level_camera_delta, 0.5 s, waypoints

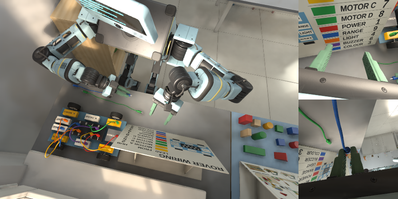R -88 780 361, 81 56 -17, 21 0 98, 12. L 72 659 196, -29 86 -43, -83 0 56, 65. Base. Camera 1565, 4 92 39, 100 -5 0

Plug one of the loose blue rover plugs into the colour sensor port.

R440331443503500516488 L494502504 B500500500
